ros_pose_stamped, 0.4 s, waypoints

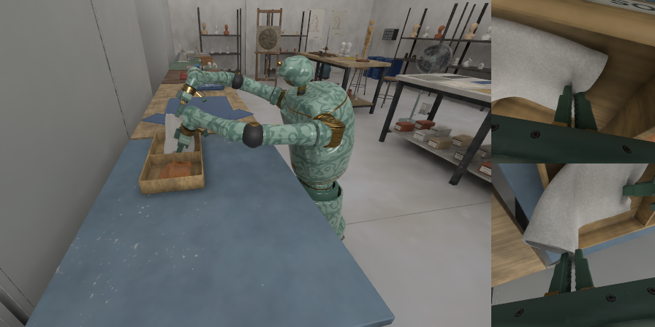R 757 -170 147, 52 24 -82, -12 97 21, 8. L 759 7 27, 41 -23 -88, 10 97 -21, 6. Base. Camera 646 997 525, -18 -84 -51, -98 20 1
right_pose: {position: {x: 0.7575, y: -0.1698, z: 0.1468}, orientation: {x: -0.027, y: 0.954, z: 0.116, w: 0.274}}
right_gripper: {position: 0.0075}
left_pose: {position: {x: 0.7586, y: 0.0066, z: 0.0273}, orientation: {x: 0.024, y: 0.969, z: -0.115, w: 0.215}}
left_gripper: {position: 0.0062}
base: {forward: 0.0000, left: 0.0000, turn_left: 0.000}

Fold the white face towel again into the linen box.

right_pose: {position: {x: 0.7582, y: -0.1467, z: 0.1394}, orientation: {x: -0.026, y: 0.960, z: 0.116, w: 0.255}}
right_gripper: {position: 0.0051}
left_pose: {position: {x: 0.7585, y: 0.0240, z: 0.0307}, orientation: {x: 0.025, y: 0.970, z: -0.115, w: 0.214}}
left_gripper: {position: 0.0302}
base: {forward: 0.0002, left: -0.0002, turn_left: 0.000}
